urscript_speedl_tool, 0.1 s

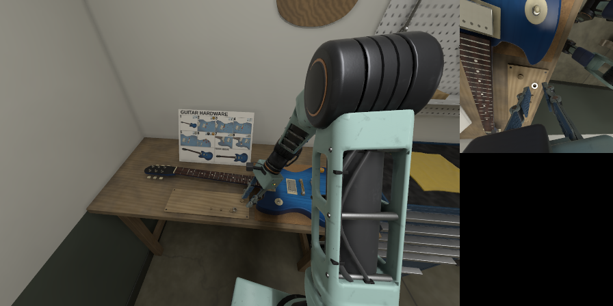R 77 593 374, -39 91 -10, 35 4 -93, 32. Base. Head 15 42. Camera 688, 0 67 74, 100 0 0

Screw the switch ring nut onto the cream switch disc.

speedl(in_tool([-0.018, -0.005, 0.052, 0.13, -0.16, 0.42]), a=5)
rq_move(196)
set_base([0.000, 0.000, 0.00])
set_head([0.00, 0.00])
